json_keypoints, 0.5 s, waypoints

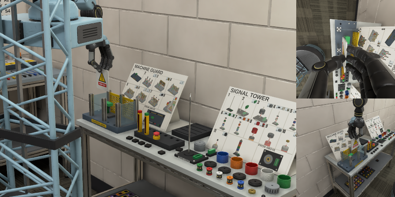R 750 281 300, 16 -7 -98, 92 -35 18, 0, tips 0 -12 175, 30 10 178, 0 10 178, -30 9 178. Camera -1179 -1018 802, 85 45 -28, 47 -88 0
{"arm": {"points": [730.1, 289.0, 418.5, 740.6, 284.3, 298.6, 759.0, 277.2, 302.2], "thumb": [0.0, -11.7, 175.0], "index": [30.3, 9.5, 177.6], "middle": [0.0, 9.6, 177.5], "ring": [-30.3, 9.4, 177.9]}}

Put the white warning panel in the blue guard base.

{"arm": {"points": [730.2, 316.2, 403.3, 740.2, 312.2, 283.4, 758.6, 305.1, 286.8], "thumb": [0.0, 10.8, 163.4], "index": [30.3, -3.0, 172.0], "middle": [0.0, -3.0, 171.8], "ring": [-30.3, -3.2, 172.2]}}
